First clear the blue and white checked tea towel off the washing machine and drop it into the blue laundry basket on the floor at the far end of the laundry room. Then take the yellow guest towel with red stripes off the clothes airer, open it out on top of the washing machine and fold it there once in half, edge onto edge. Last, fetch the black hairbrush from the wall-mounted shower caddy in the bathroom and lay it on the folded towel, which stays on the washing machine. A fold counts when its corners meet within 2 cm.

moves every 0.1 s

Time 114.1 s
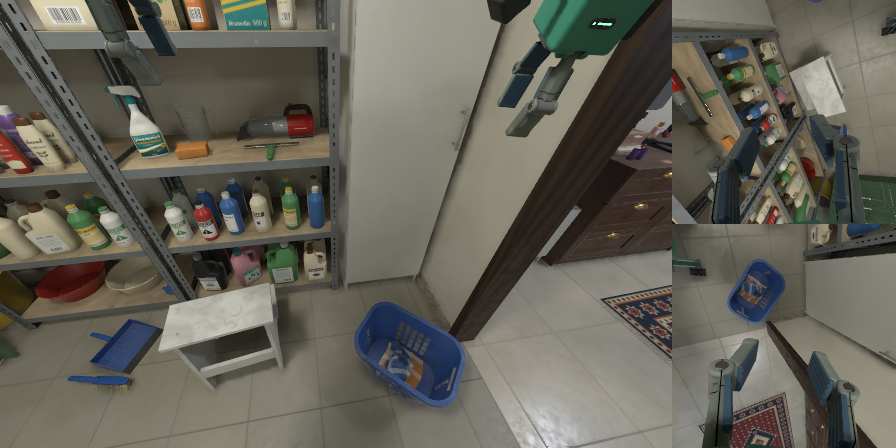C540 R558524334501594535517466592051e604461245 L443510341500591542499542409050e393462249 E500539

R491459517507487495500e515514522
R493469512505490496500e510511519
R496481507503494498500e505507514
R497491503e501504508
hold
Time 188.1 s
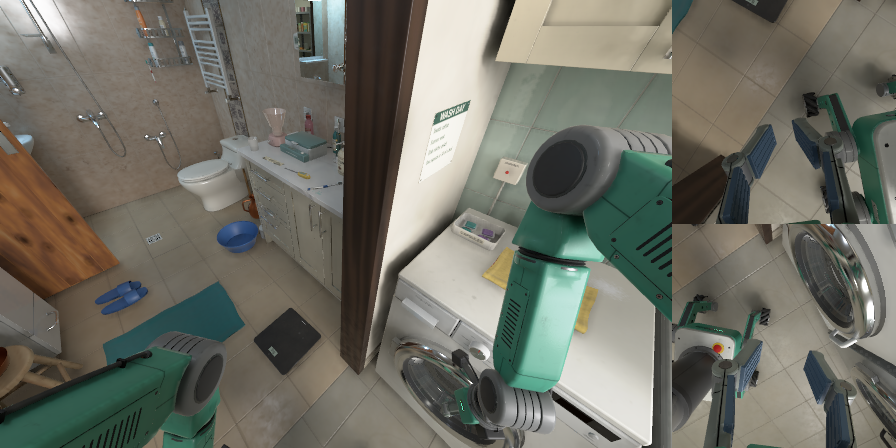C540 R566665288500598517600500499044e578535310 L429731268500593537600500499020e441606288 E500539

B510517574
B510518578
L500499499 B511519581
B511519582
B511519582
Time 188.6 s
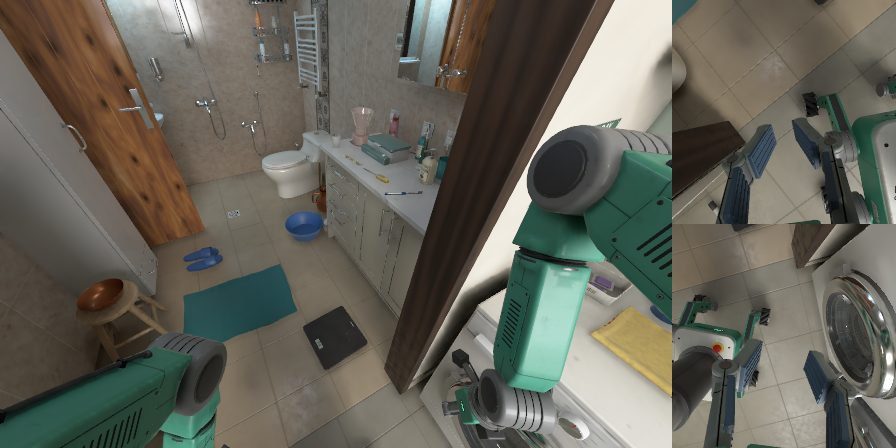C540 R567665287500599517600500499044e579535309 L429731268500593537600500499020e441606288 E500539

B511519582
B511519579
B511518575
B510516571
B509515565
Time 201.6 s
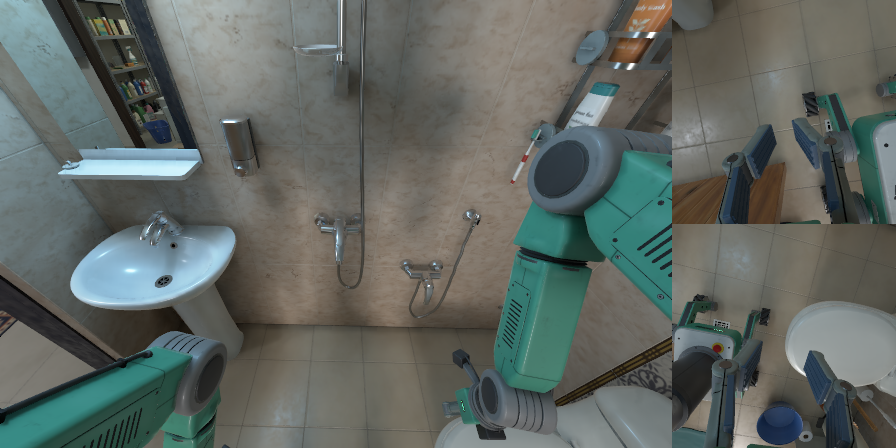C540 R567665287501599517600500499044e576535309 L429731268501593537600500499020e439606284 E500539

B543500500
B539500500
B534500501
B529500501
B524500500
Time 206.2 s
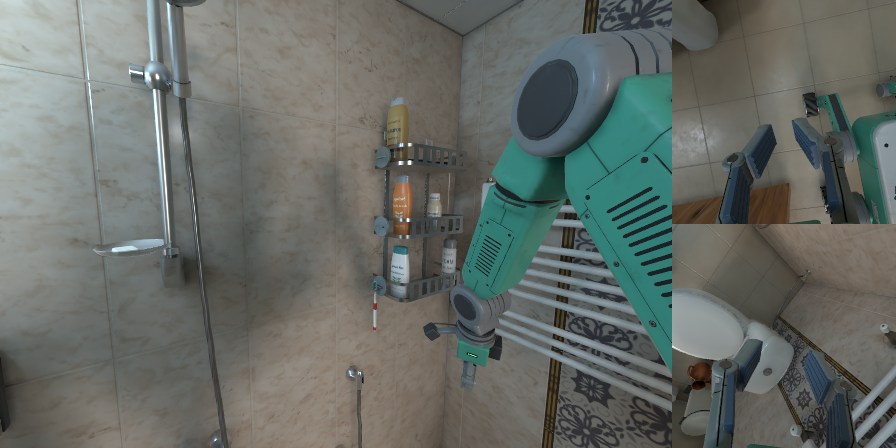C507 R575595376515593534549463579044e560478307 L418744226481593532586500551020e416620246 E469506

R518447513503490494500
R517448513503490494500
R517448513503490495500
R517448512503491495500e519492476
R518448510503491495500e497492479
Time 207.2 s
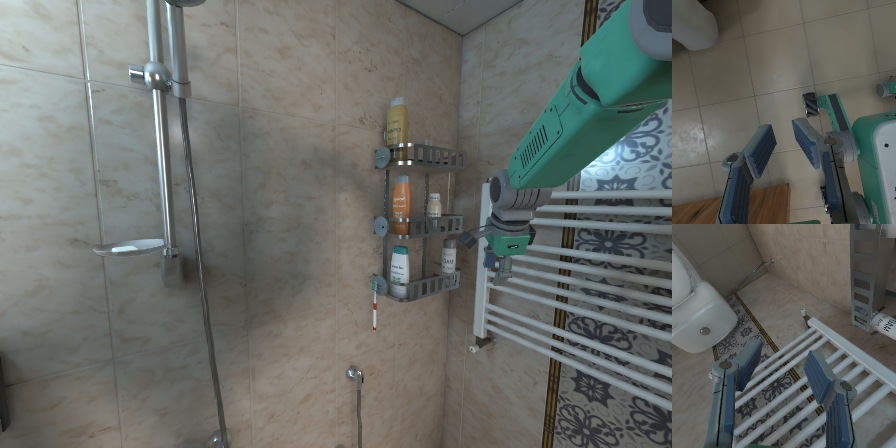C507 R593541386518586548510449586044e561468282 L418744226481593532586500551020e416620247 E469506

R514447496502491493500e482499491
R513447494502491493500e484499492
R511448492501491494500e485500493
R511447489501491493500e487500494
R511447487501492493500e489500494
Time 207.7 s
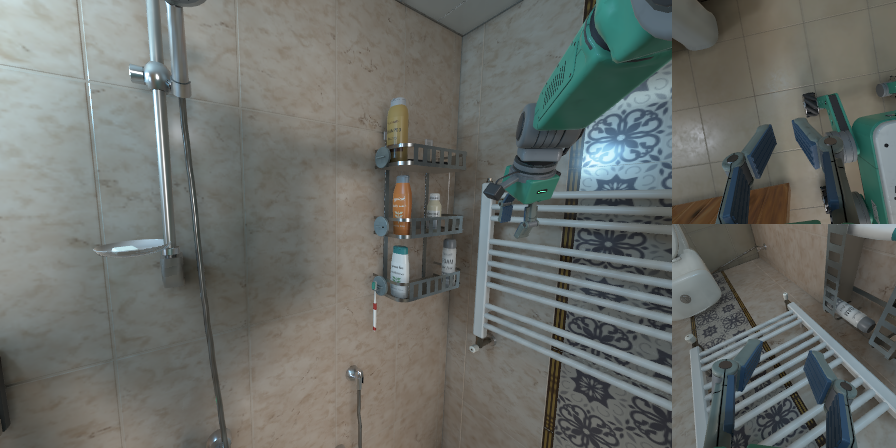C507 R599513382520582554489447584044e553467276 L418744226481593532586500551020e416620247 E469506

R510446485500492493500e491500495
R509447483500492493500e493500497
R509447483500492493500e495500497
R510446482501492493500e499500499
R510446482501492493500e502500501
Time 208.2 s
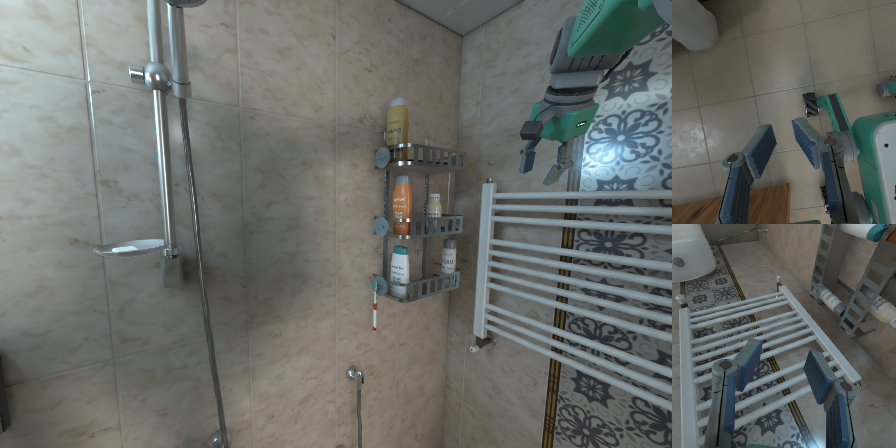C507 R604486374521579557470449581044e550467274 L418744226481593532586500551020e417620247 E469506

R510447482500492493500e506500504
R510447483500492493500e510500506
R510447484501492493500e514500508
R509447483501492493500e517501511
R509448483500493493500e522501514
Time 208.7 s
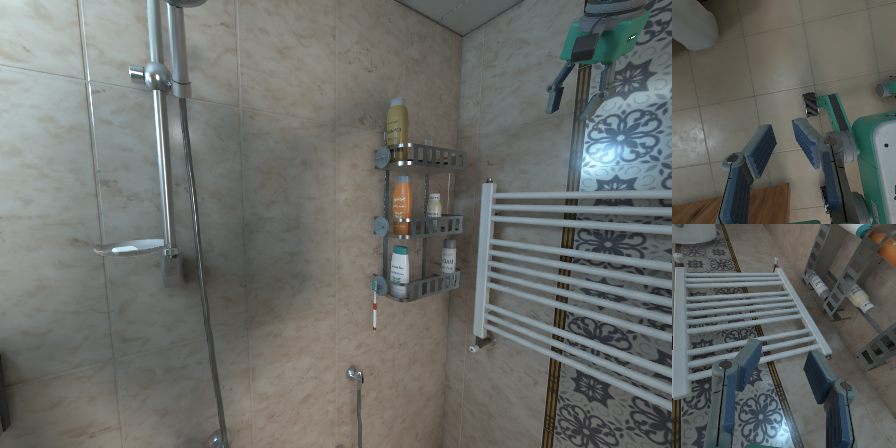C507 R609460366523576560454454576044e556466276 L418744226481593532586500551020e416620247 E469506

R509451484500493493500e528502517
R508461488501494495500e528504516
R506473491501496497500
R502486495
R500494497500499499500
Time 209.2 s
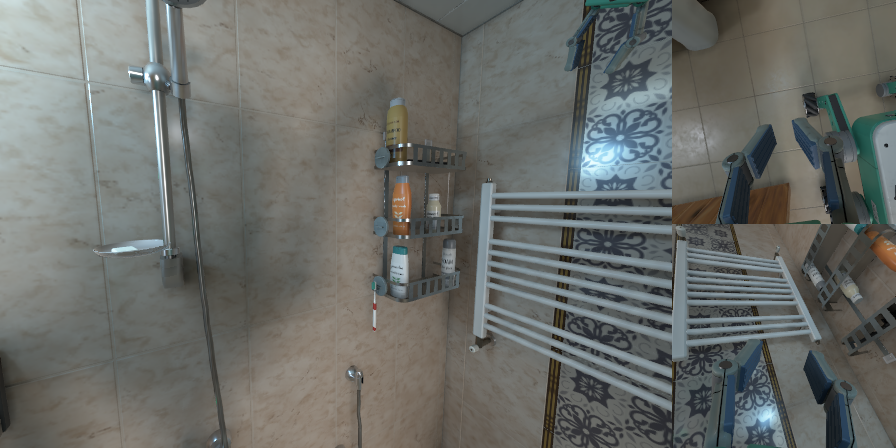C507 R612443361523574563444458571044e568468283 L418744226481593532586500551020e416620247 E469506

hold
hold
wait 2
R499498497
hold
hold
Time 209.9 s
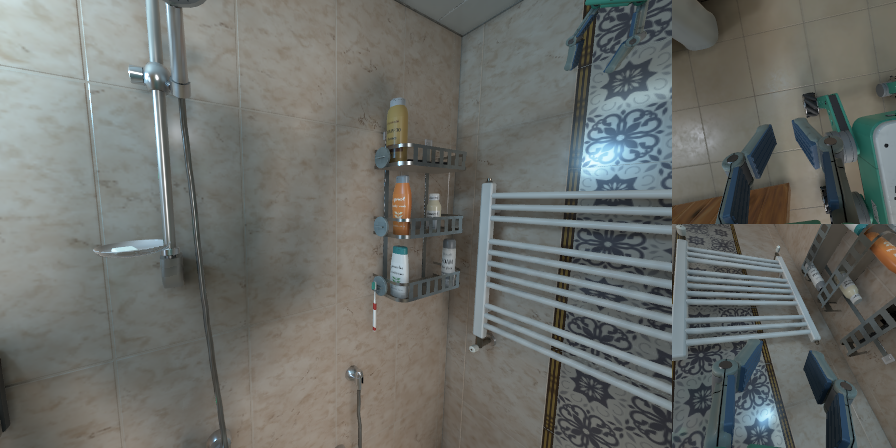C507 R612443361523574563443458571044e568468283 L418744226481593532586500551020e416620247 E469506

hold
hold
B503499500
B510497499
R499499499 B519493499
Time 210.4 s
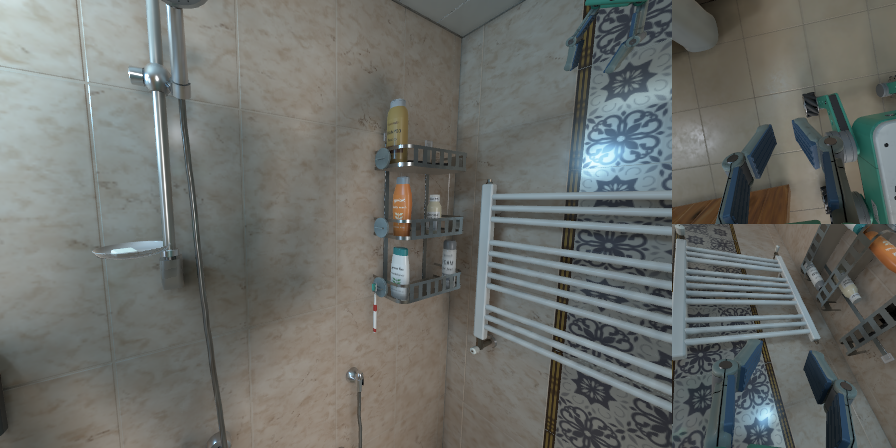C507 R612443361523574563443458571044e569468283 L418744227481593532586500551020e416620247 E469506

B529489498
B539485498
B548482497
B554479496
B559478496
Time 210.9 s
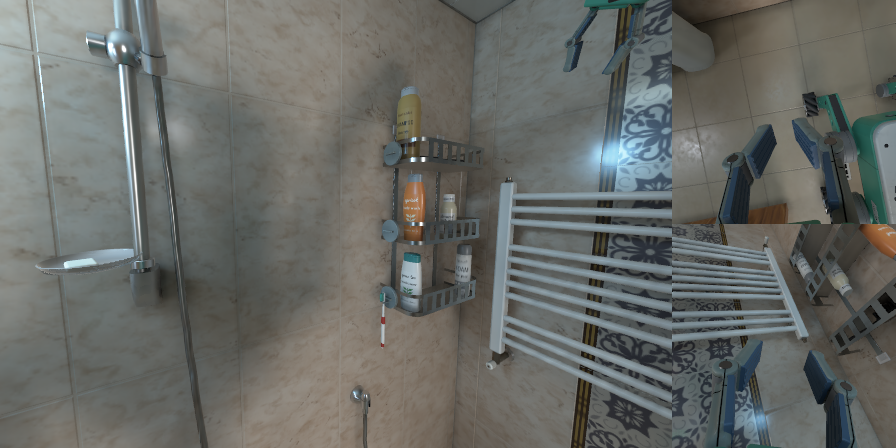C507 R612443362523574563443458571044e570468281 L418745227481593532586500551020e418620244 E469506

B562477496
B564476496
B564476497
B563477496
B558479496
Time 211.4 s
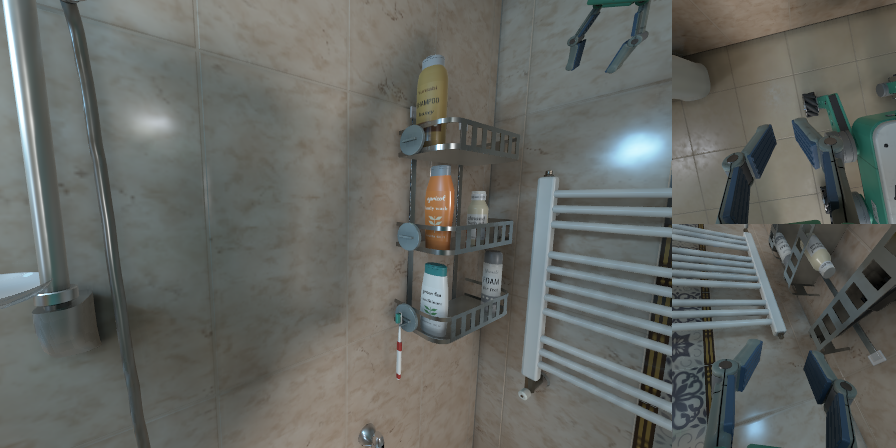C507 R612444361523575562443458571044e568468282 L418744225481593532586500551020e416620246 E469506

B553480496
B546483497
B538486497
B528490498
B518493499
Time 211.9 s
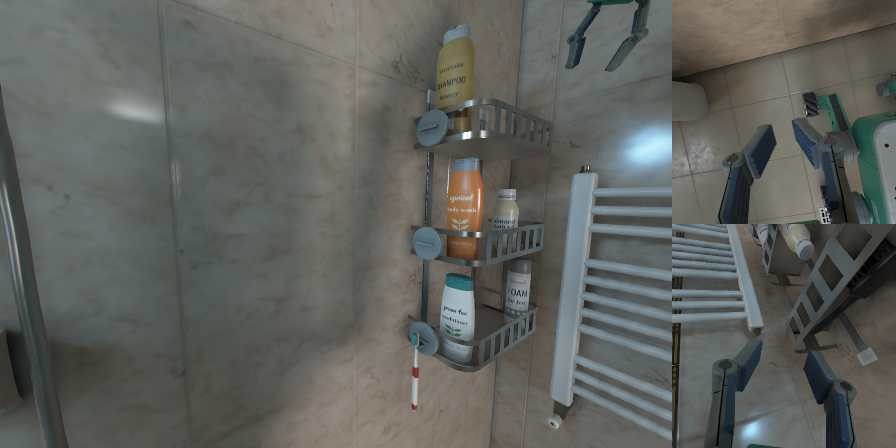C507 R612443361523575562443458571044e568467280 L418744225481593532586500551020e416620244 E469506

R500497493 B509496500
B509497500
B521494500
B536488499
B546484499
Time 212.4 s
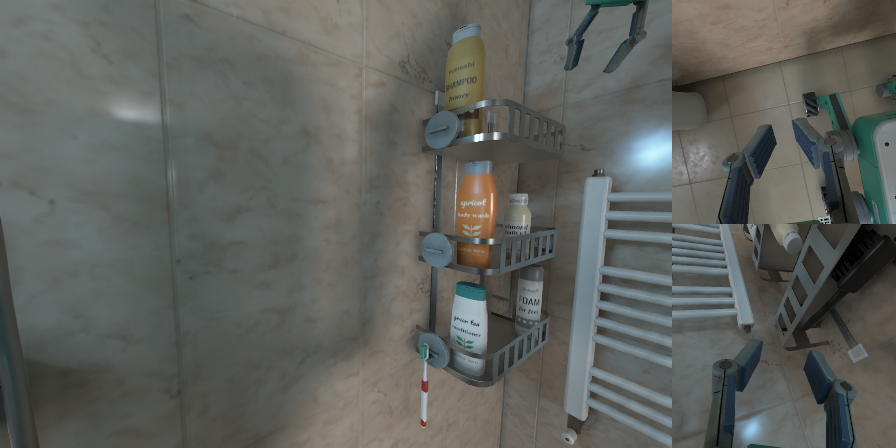C507 R612442360523574563443457570044e568468286 L418745228481593533586499551020e416620250 E469506

B549483499
B546485499
B536489500
B521494500
hold
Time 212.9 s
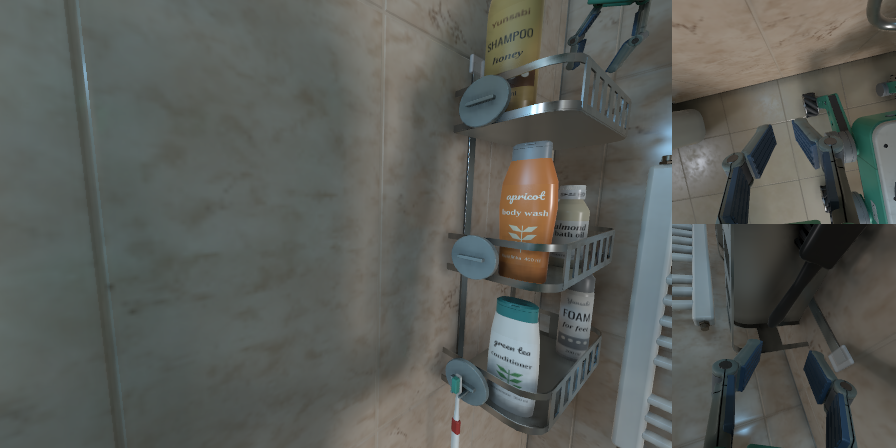C508 R612444361523575562443459571044e568468280 L417744224481593531586500551020e415620244 E469506

hold
hold
hold
hold
hold
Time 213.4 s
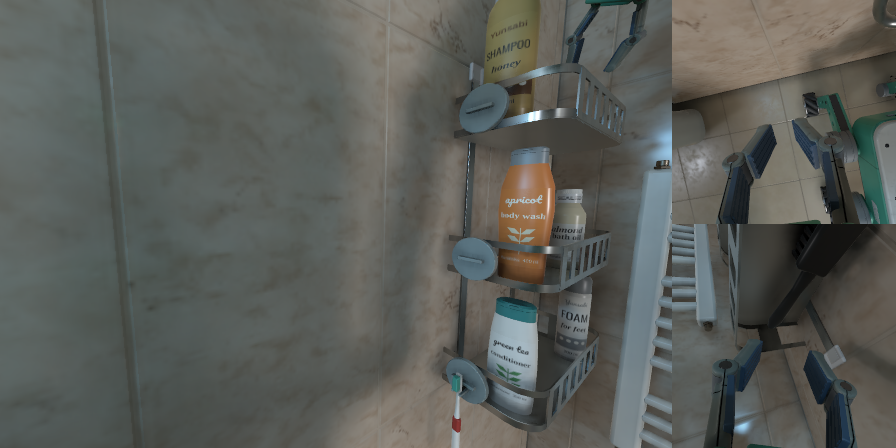C507 R612443361524574563443458571044e569468282 L418745226481593532586500551020e417620247 E469506

hold
hold
hold
hold
R494504500498502502494
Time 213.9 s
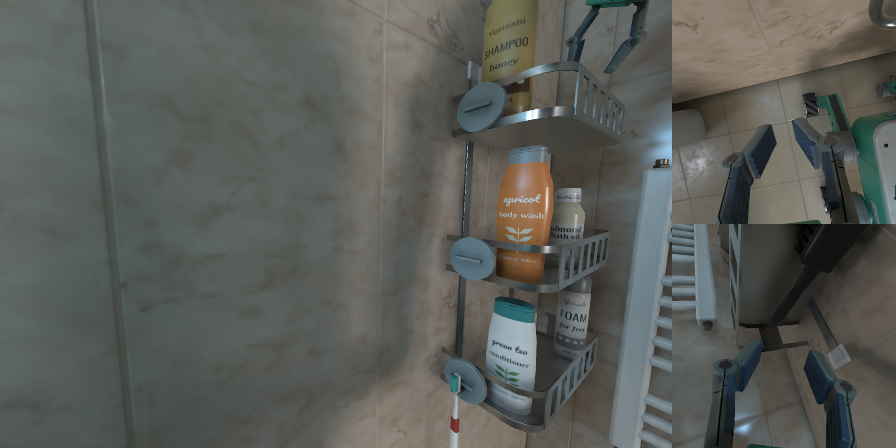C507 R612443361523575562444458571044e568468283 L418744226481593532586500551020e416620247 E469506

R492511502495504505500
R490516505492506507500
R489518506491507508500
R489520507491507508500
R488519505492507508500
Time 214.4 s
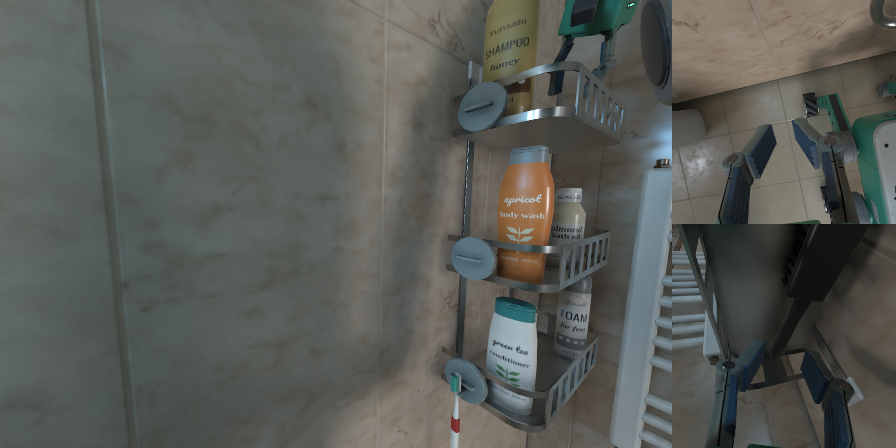C507 R607453365519586548458463583038e568470289 L418744226481593532586500551020e416620247 E469506

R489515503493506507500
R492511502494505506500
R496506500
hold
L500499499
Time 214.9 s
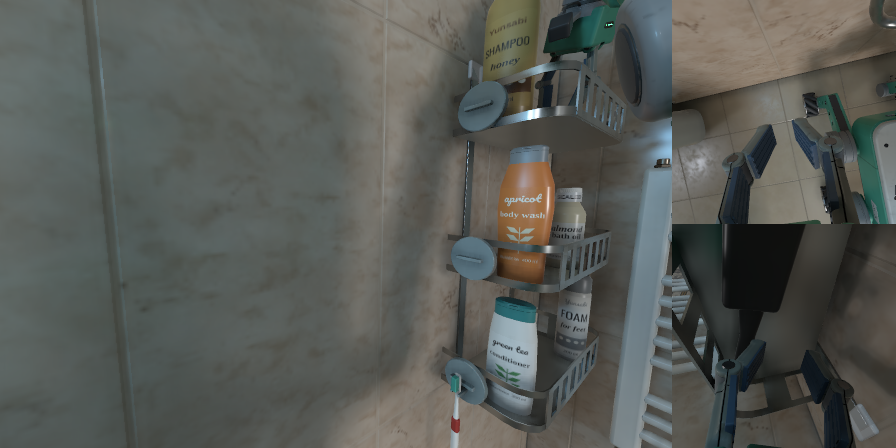C507 R604458367516590541465466587038e568471293 L418744226481593532586500551020e416620246 E469506

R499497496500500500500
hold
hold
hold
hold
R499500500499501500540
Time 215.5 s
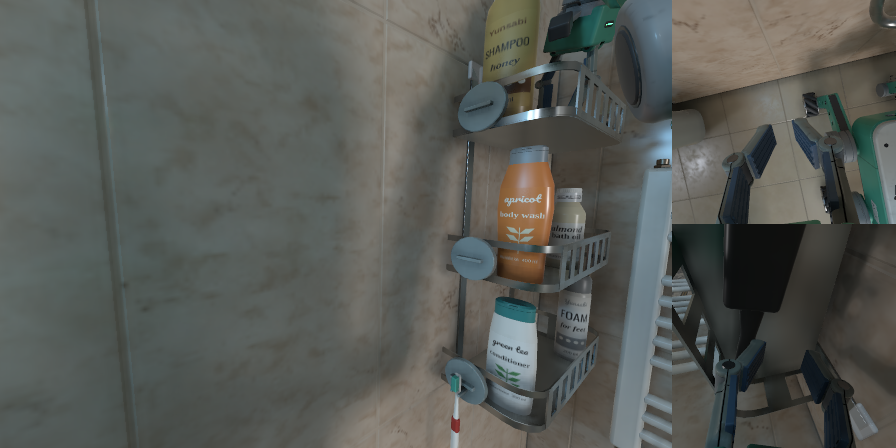C507 R604458367516590541465466587038e568472294 L418744226481593532586500551020e416620246 E469506

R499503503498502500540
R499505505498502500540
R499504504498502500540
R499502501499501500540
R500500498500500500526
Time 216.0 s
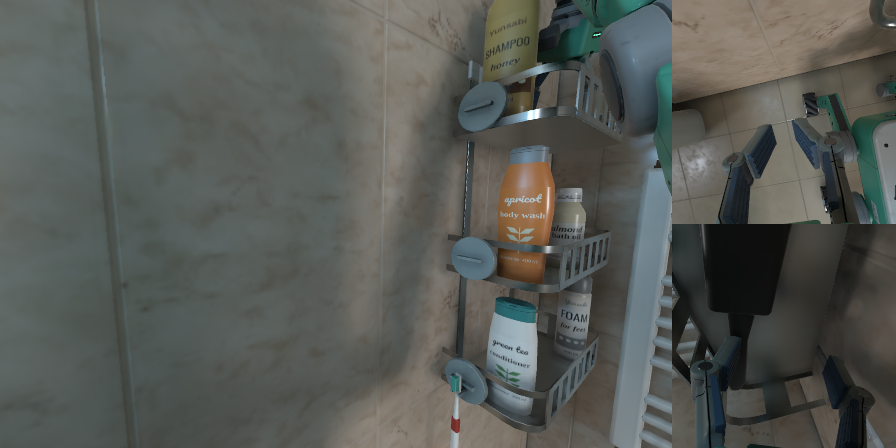C507 R604460369517591538468469590078e569473298 L418744226481593532586500551020e416620246 E469506

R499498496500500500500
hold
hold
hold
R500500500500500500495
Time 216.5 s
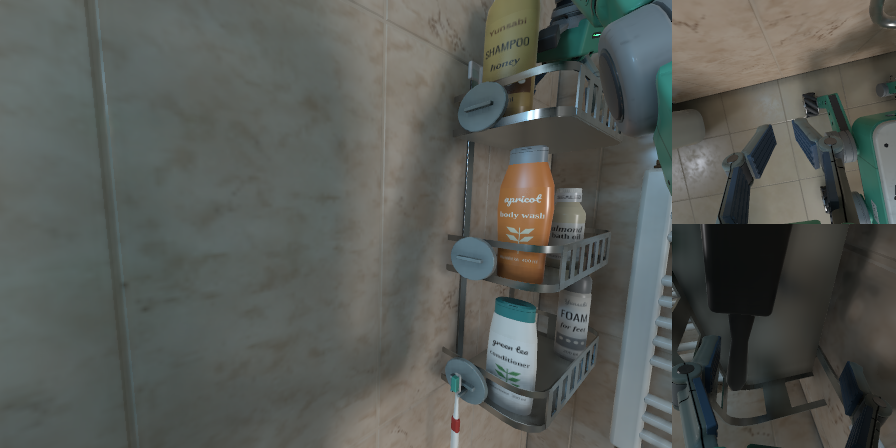C507 R604460369517591537468469590104e569473298 L418744226481593532586500551020e416620246 E469506

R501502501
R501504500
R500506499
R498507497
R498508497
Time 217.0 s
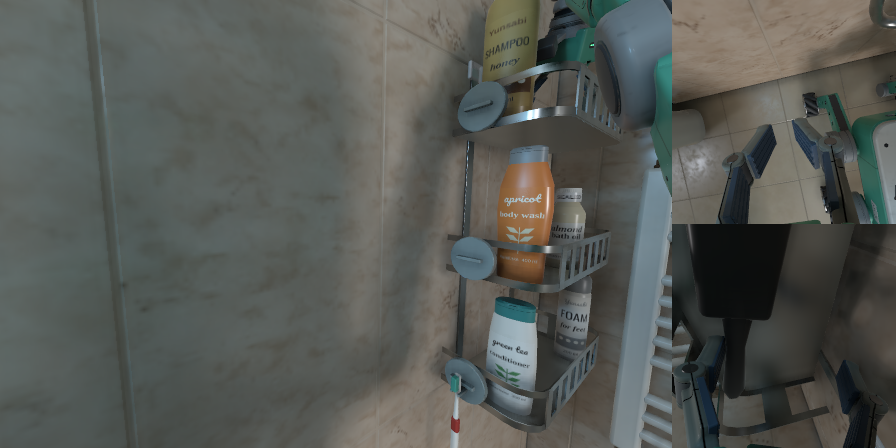C507 R604464370517591537468469590099e566472295 L418744226481593532586500551020e416620246 E469506

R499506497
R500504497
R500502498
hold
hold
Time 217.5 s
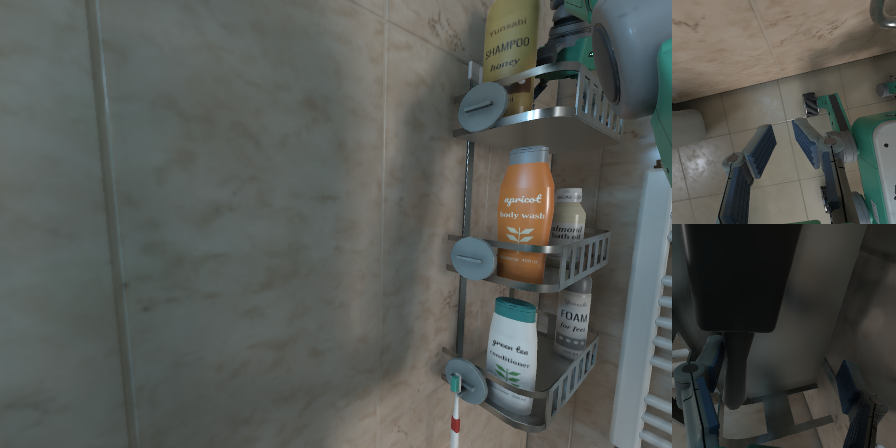C507 R604467370517591537468469590099e563471293 L418744226481593532586500551020e416620247 E469506

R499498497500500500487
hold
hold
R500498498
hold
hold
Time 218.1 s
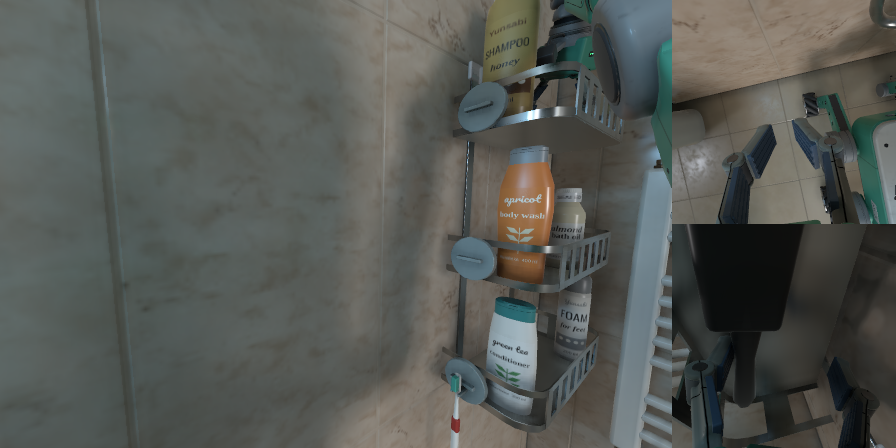C507 R604467370517591537468469590086e563471293 L418744226481593532586500551020e416620247 E469506

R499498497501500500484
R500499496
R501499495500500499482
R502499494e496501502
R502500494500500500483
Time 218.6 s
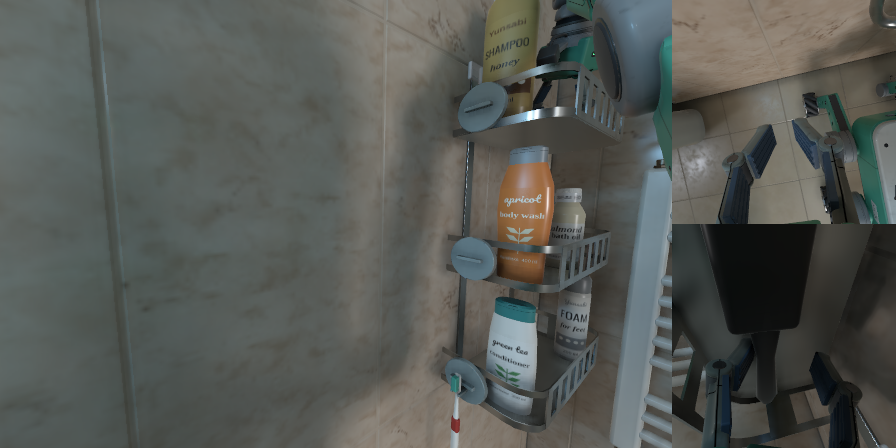C507 R605467369517591537468469590055e562471292 L418744226481593532586500551020e416620247 E469506

R501501494
R501500493500500500482
R502500493
R502501494500500500473
R502501495
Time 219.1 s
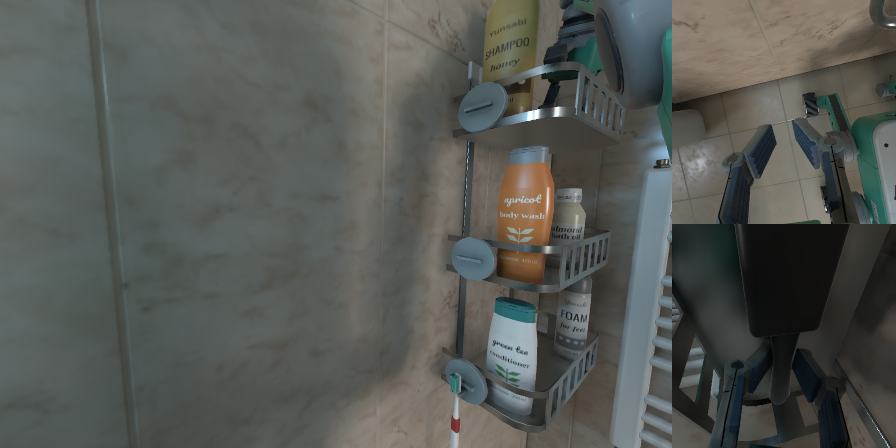C507 R606468367517591537468469590018e560470290 L418744226481593532586500551020e416620247 E469506

R501500495
R500500496
hold
hold
hold
hold
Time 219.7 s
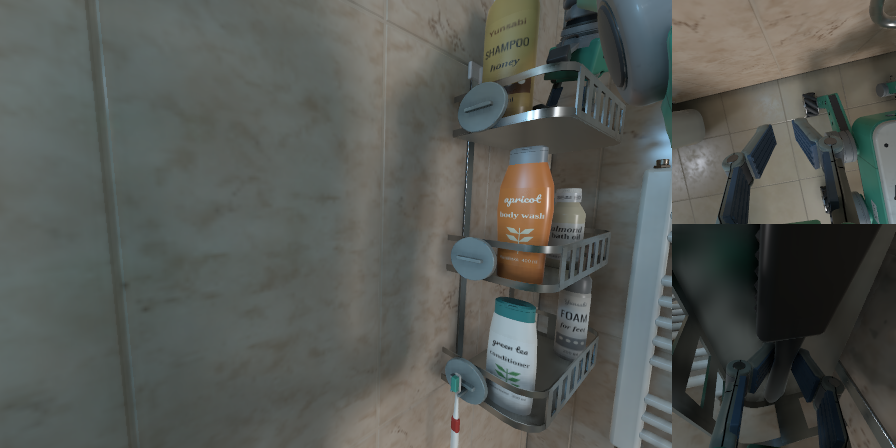C507 R606469367517591537468469590016e559470289 L418744226481593532586500551020e416620247 E469506

R500489498502500500500
R500480498503500500500
R501476498504501500500
R501477498505501501500
R501478498507500502500
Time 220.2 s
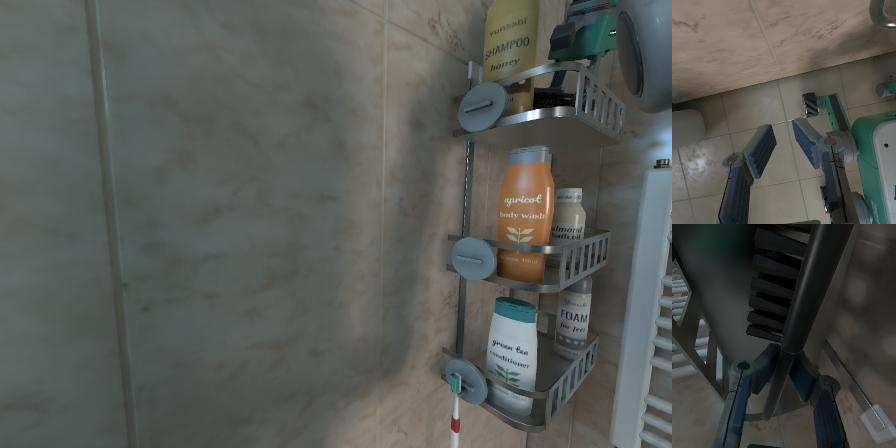C507 R607460367517589543469463588007e565470291 L418744226481593532586500551020e416620246 E469506

R501478497508500502500
R502479496510501502500
R502480495512501503500
R502481493511500503500
R505483489509500502500
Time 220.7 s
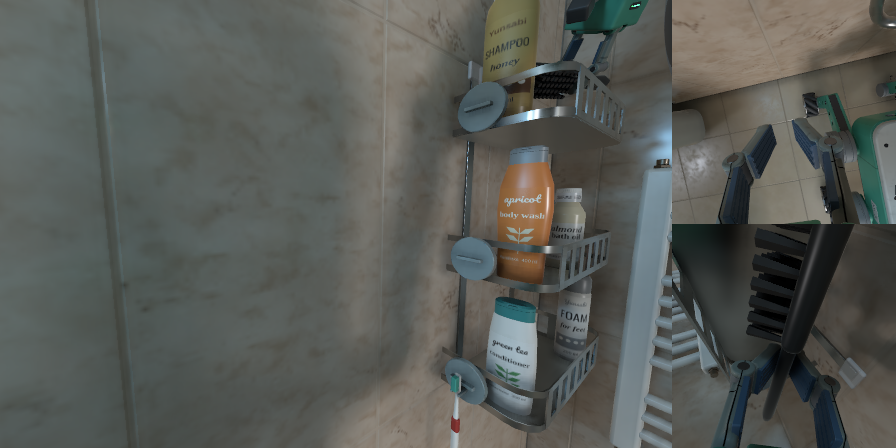C507 R608450366513580558472447580007e569469287 L418744226481593532586500551020e416620247 E469506

R510486480e500497488
R515489469e499497490
R519492460498500499500e500499494
R520494457495500499500e504500497
R517496464495500499500e505500500
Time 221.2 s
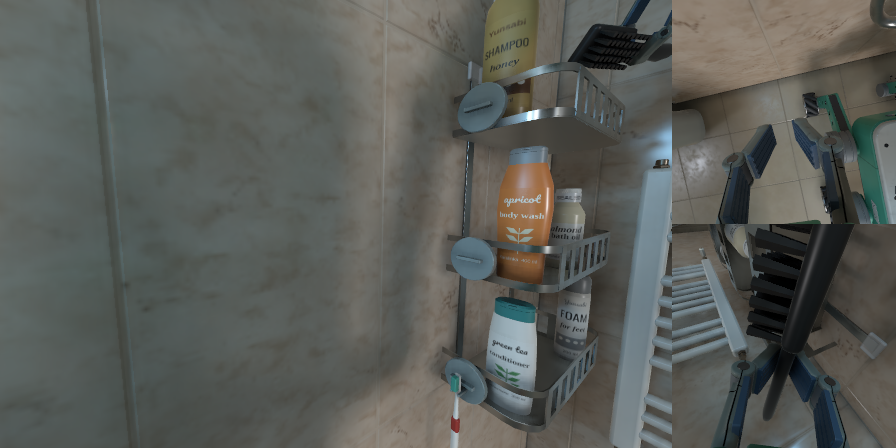C507 R617446349514580558471447580007e569468281 L418744226481593532586500551020e416620247 E469506

R512497475496500499500e505501502
R505498487e504502503
Re502501502
R499499498
hold
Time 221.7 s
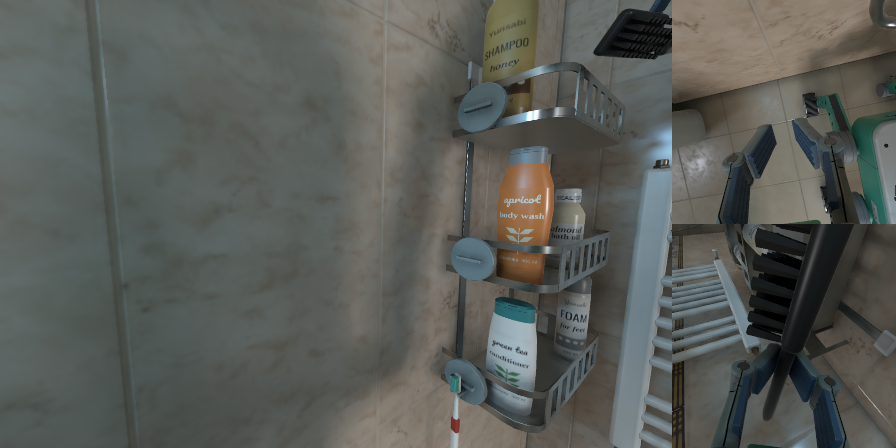C507 R619446344514582556471450582007e570468281 L418744226481593532586500551020e416620247 E469506

hold
B495503500
B486509500
B475515501
B466521501
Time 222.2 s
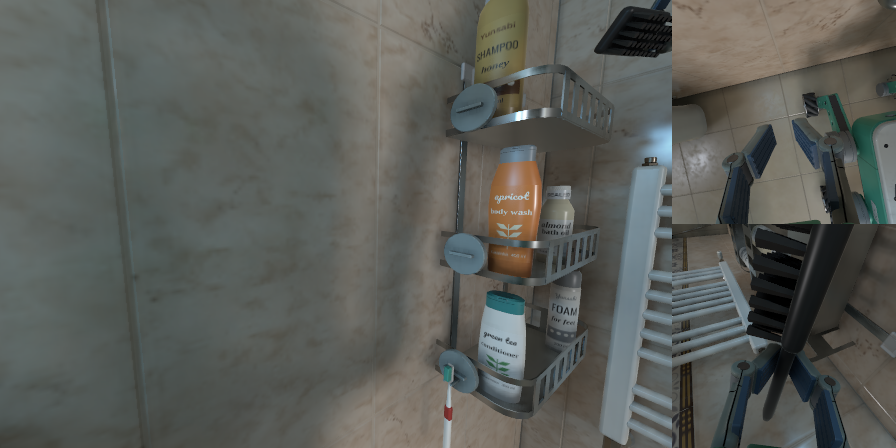C508 R619447344514582555471450582007e568467281 L417744224481593531586500551020e415620246 E469506

B457527501
B451531502
B446533502
B444534502
B443535501
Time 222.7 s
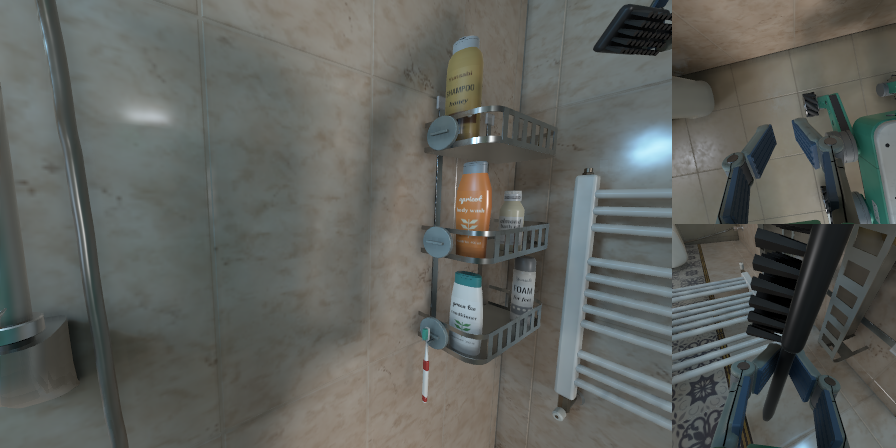C507 R618445344515582556471450581007e569467284 L417745225481593532586500551020e416620250 E469506

B445533501
B449531502
B455528502
B462524501
B470518500
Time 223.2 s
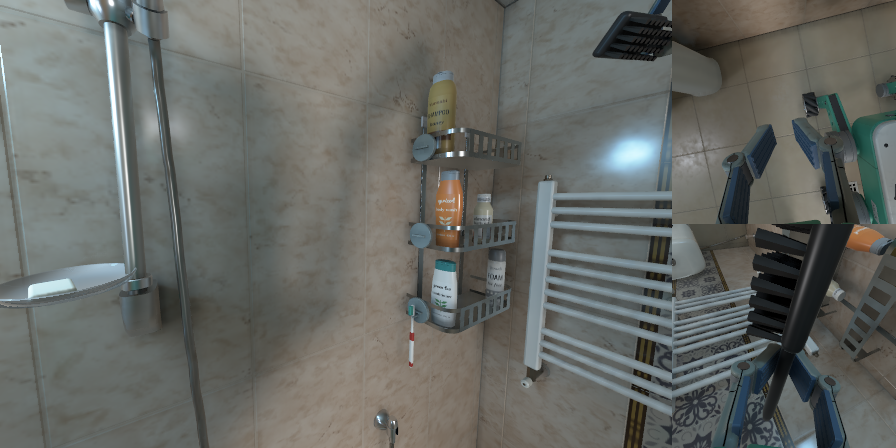C507 R619446345515582556471450581007e571468285 L418745227481593532586500551020e417620250 E469506

B480512500
B491506501
hold
hold
hold
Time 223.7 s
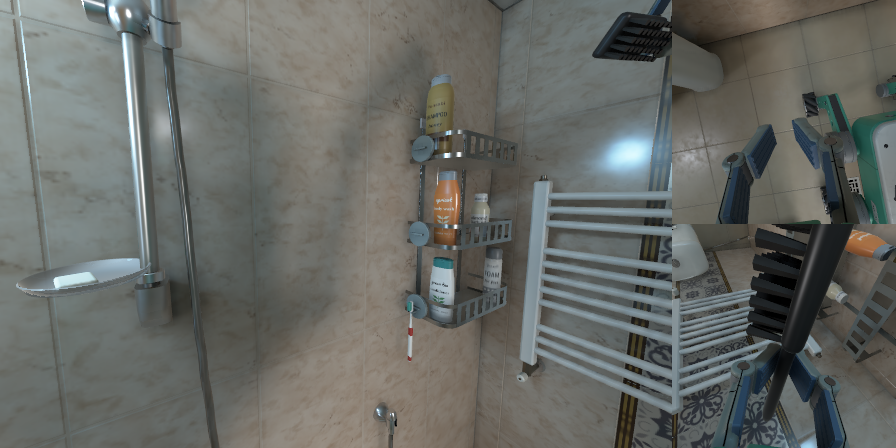C507 R620446345515582555471450582007e571468282 L418745226481593532586500551020e417620247 E469506

hold
hold
hold
hold
hold
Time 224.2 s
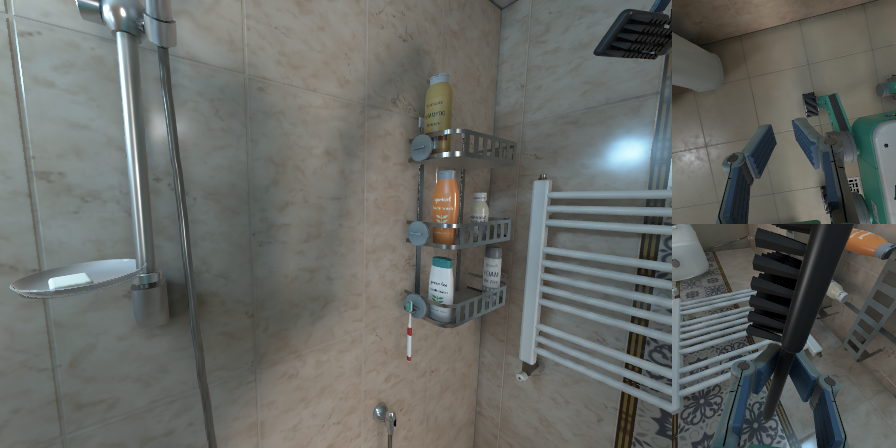C507 R619446344515582556471450581007e570468281 L418744226481593532586500551020e416620247 E469506

hold
hold
hold
R498500500500499500500
R495503504499498500500
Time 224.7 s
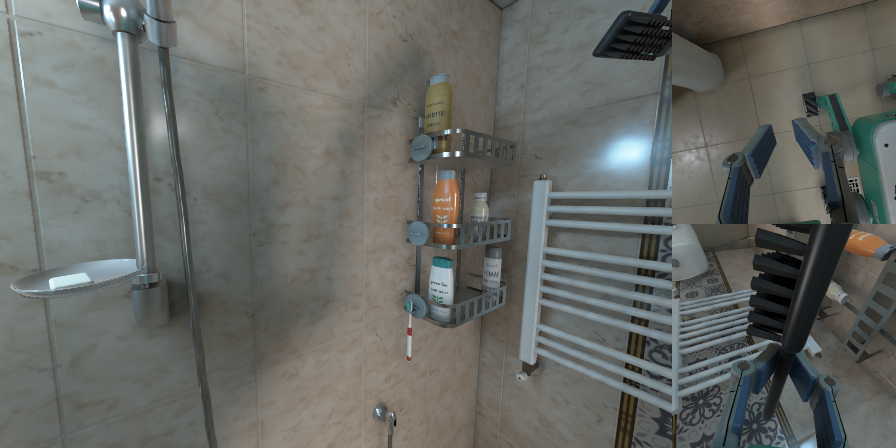C507 R619446345514582556470450581007e570468281 L418745226481593532586500551020e416620247 E469506

R491508509498497500500
R487514514497496500500
R482519519496494500500e486500504
R478523522495493499500e485501503
R474529524494492499500e482501504
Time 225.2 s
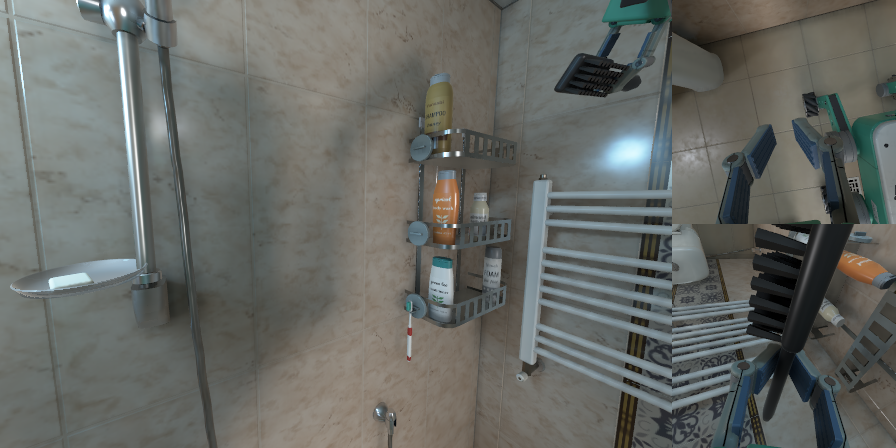C507 R611457356509586550462456581007e563468283 L418744226481593532586500551020e416620247 E469506

R468535526493490499500e478502504
R462541528493489499500e476502503
R457548528492489498500e474503502
R452555525491488498500e472504500
R447561521491487497500e472504499
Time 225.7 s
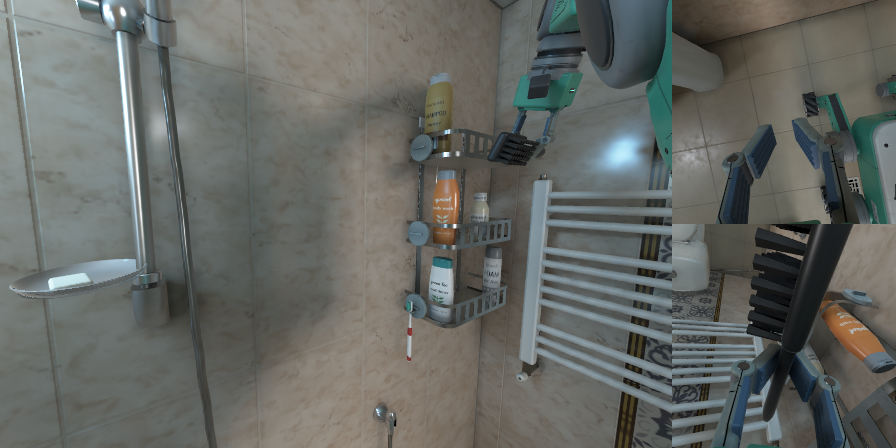C507 R592481370503592539446468578007e550469284 L418745226481593532586500551020e416620246 E469506

R444567515491486496500e472505496
R441574510490487496500e472506496
R441587507489491496500e473508501
R445604508489499495500e475511512
R453619508489509495500e479515526
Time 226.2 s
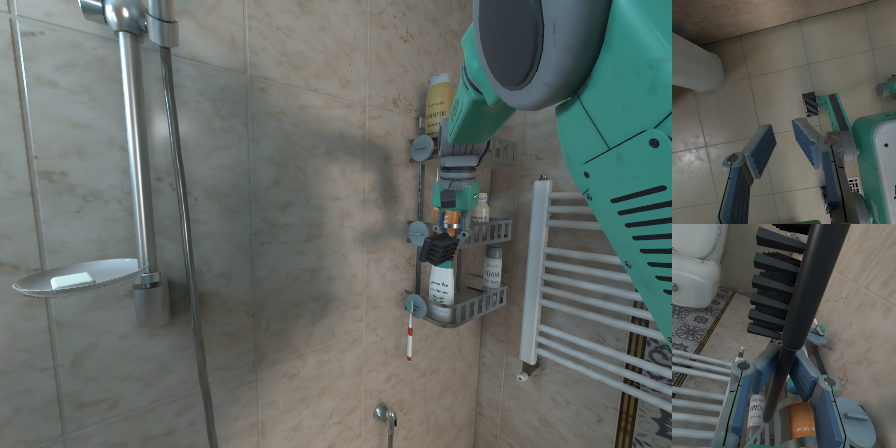C507 R559533379507598520433490573007e535473285 L418745226481593532586500551020e417620247 E469506

R461623503489516495500e485519538
R468620493490518496500e491522543
R471616480490518497500e495525545
R472610467490516498500e497527544
R472603456491514499500e498529543
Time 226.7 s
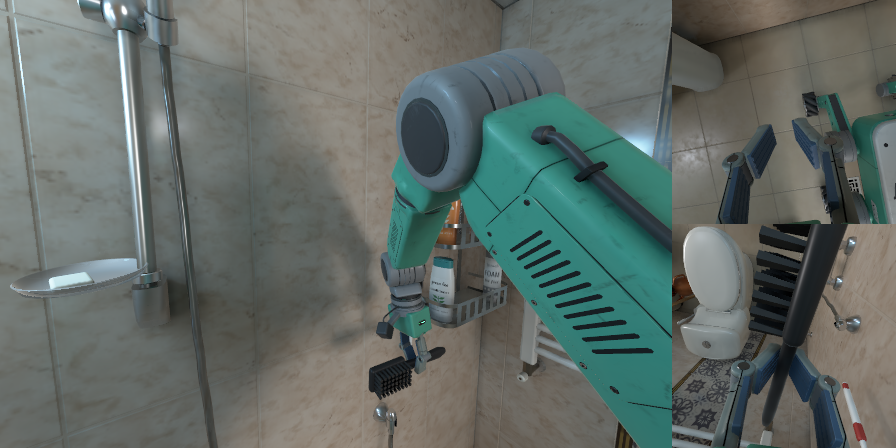C507 R544591372517599498456510589007e530485305 L418744226481593532586500551020e417620246 E469506

R473592447491512500500e498531539
R475580440491511500500e498531535
R477566438492510501500e498530530
R479554439493509501500e498528526
R482542443494508501500e498525521
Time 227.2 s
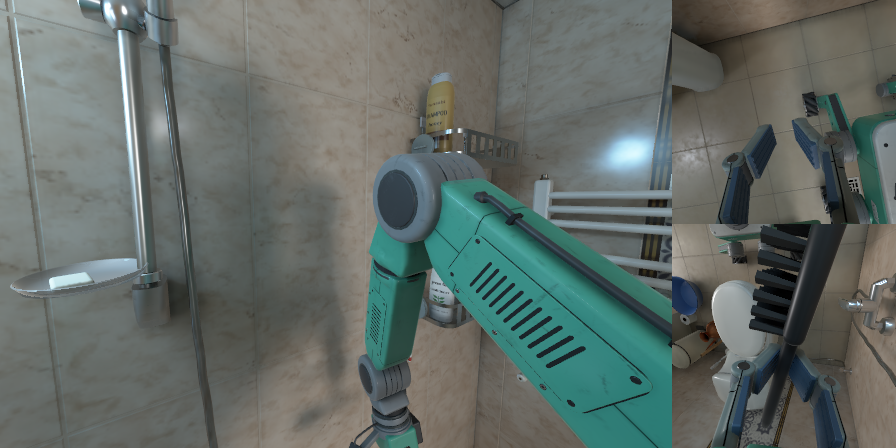C507 R530632342516597480474524593007e527501322 L418744226481593532586500551020e417620246 E469506

R485530450495506501500e497522516
R488522457496505501500e497518512
R491515466497504501500e498514509
R493509476497504501500e499511507
R496503486e500506504
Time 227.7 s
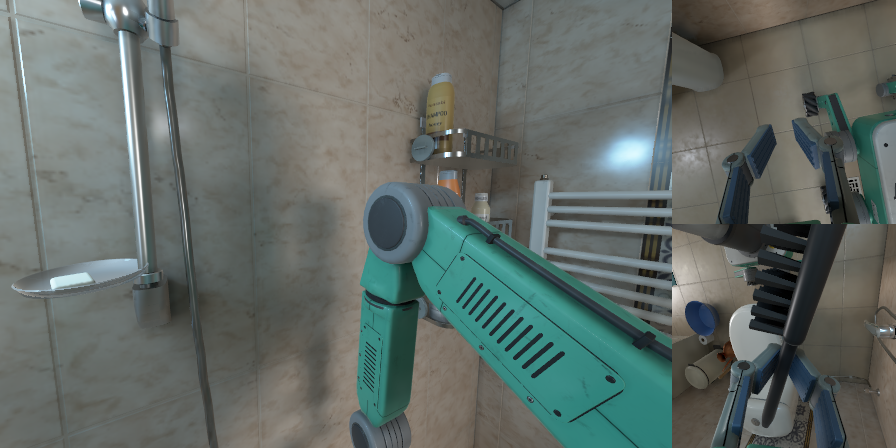C507 R524645321512595471482531593007e525509327 L418745226481593532586500551020e417620246 E469506

R499500494e501503502
R500499498e501502501
Re500501501
hold
E501501
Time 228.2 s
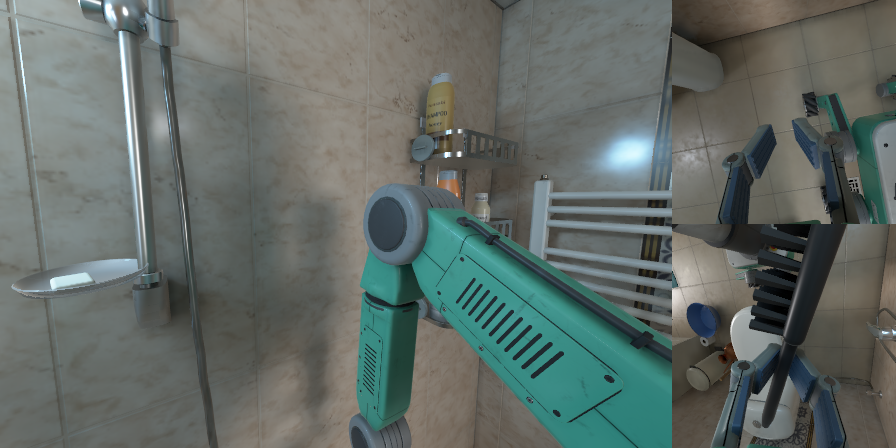C507 R523645320512595471482531593007e525510328 L418745226481593532586500551020e417620246 E469506

E516515
E544542
E577572
E599593
E602596
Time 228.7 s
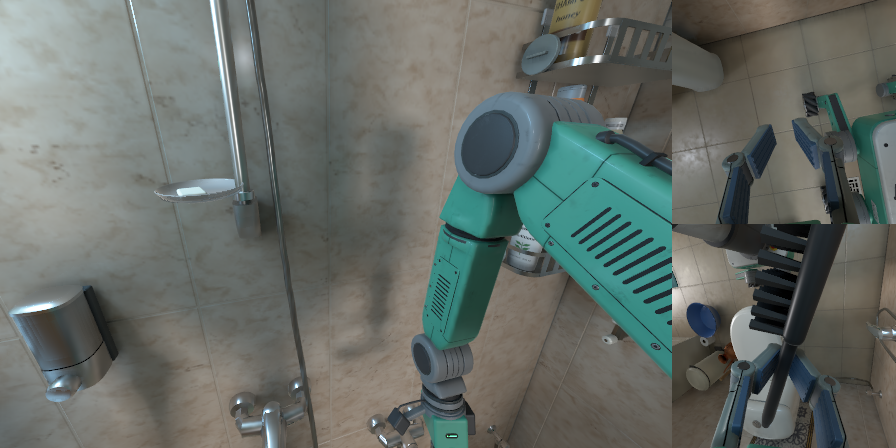C524 R551638307502595469512531594007e555503314 L422738250492593536598500522020e427613270 E487523

E583579
hold
hold
hold
hold
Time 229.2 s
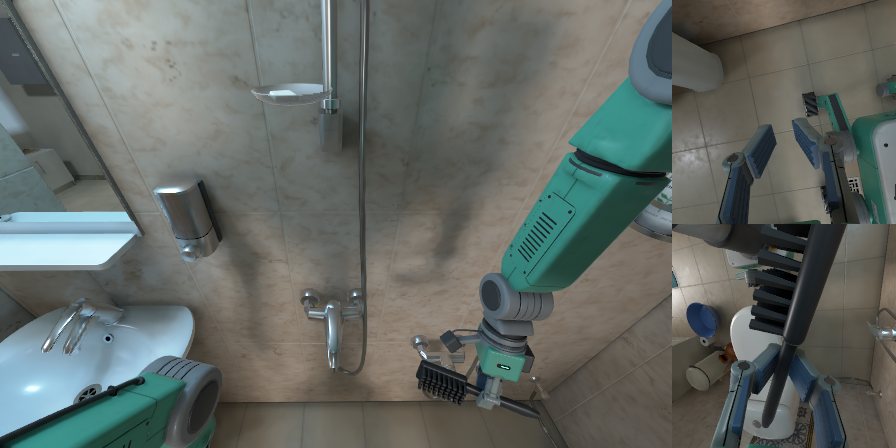C537 R568633294495595469533531589007e574498300 L429733267500593537600500499020e439608286 E500535

hold
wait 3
B500500496
B500500491
B500500485
B500500479
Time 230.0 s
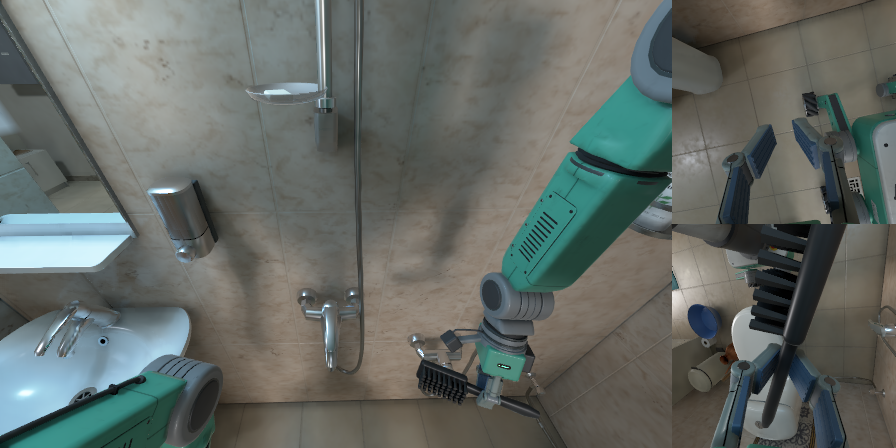C537 R568633294495595469533531589007e574497300 L429733267500593537600500499020e439608286 E500535

B500500472
B500500467
B499500461
B499500456
B500500451
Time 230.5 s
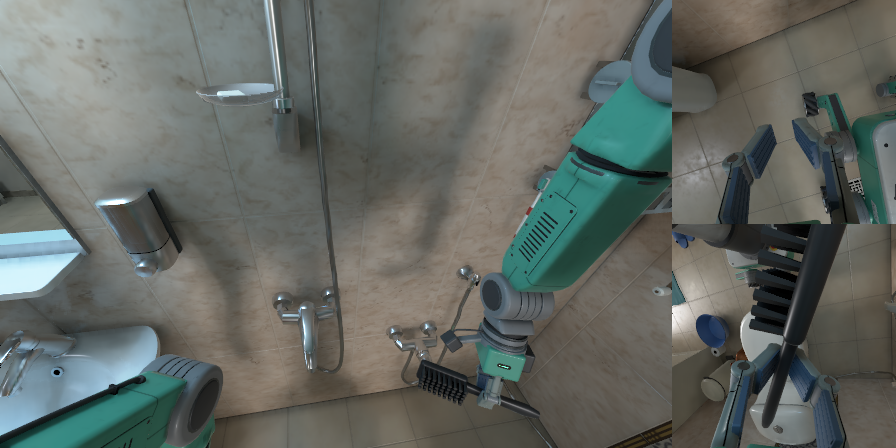C537 R568633294495595469533531589007e574497300 L429733267500593537600500499020e439608286 E500535

B500500446
B500500441
B500500437
B499500433
B499499429
